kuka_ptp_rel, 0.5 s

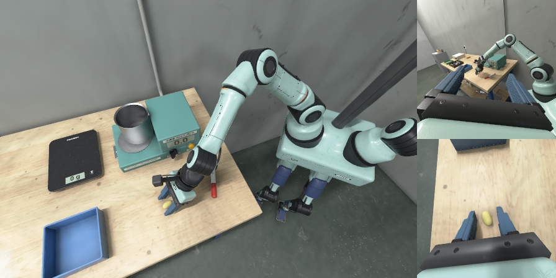R joints 54 25 37 91 108 -33 58, 458 -513 19, 45 -36 -82, -63 -78 0, 46. L joints -16 -3 -23 98 64 94 53, 299 107 366, -2 -100 -7, -93 4 -37, 94. Torso joints 307. Camera 578 -342 663, -53 -18 -83, -38 93 4

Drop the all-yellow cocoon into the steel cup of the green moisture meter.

R: GRIP(18.5)
